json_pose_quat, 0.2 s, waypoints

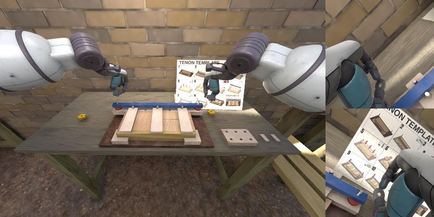R 767 -138 145, 5 0 -100, 99 14 5, 10, tips 24 35 134, 27 76 136, 9 55 82. L 744 311 144, 6 10 -99, -100 6 -5, 9, tips 24 -36 133, 27 -76 136, 9 -55 82. Camera 263 13 426, 79 12 -60, 15 -99 0
{"right": {"position": [0.767, -0.138, 0.145], "rotation": [0.017, 0.656, 0.754, 0.015], "gripper": 0.010, "thumb": [0.024, 0.035, 0.134], "index": [0.027, 0.076, 0.136], "middle": [0.009, 0.055, 0.082]}, "left": {"position": [0.744, 0.311, 0.144], "rotation": [0.055, -0.685, 0.726, 0.014], "gripper": 0.009, "thumb": [0.024, -0.036, 0.133], "index": [0.027, -0.076, 0.136], "middle": [0.009, -0.055, 0.082]}}

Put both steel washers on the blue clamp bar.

{"right": {"position": [0.768, -0.119, 0.138], "rotation": [0.013, 0.623, 0.782, 0.018], "gripper": 0.000, "thumb": [0.024, 0.039, 0.132], "index": [0.027, 0.072, 0.135]}, "left": {"position": [0.721, 0.327, 0.139], "rotation": [0.051, -0.713, 0.699, 0.019], "gripper": 0.000, "thumb": [0.024, -0.039, 0.132], "index": [0.026, -0.072, 0.134]}}
